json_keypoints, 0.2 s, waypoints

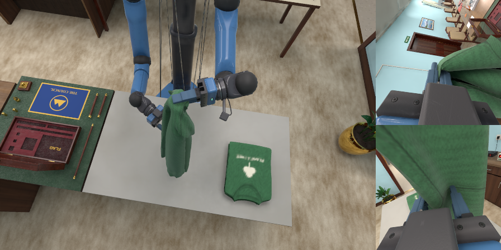R 627 53 435, 50 85 -14, 86 -51 -1, 48. L 668 79 794, 36 -93 -10, -7 8 -99, 7. Base. Camera 997 134 1396, -39 -1 -92, -13 99 4
{"right": {"points": [566.9, -49.2, 452.0, 597.6, 70.6, 435.6, 656.5, 36.0, 435.1]}, "left": {"points": [624.3, 189.9, 805.6, 666.7, 79.7, 780.1, 668.6, 77.6, 807.0]}, "base": [0.0, 0.0, 0.000]}

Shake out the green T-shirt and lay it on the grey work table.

{"right": {"points": [566.2, -48.8, 452.4, 601.1, 68.7, 436.1, 651.9, 38.8, 435.8]}, "left": {"points": [624.1, 189.9, 805.9, 666.4, 79.7, 781.1, 668.3, 77.6, 806.7]}, "base": [0.0, 0.1, 0.000]}
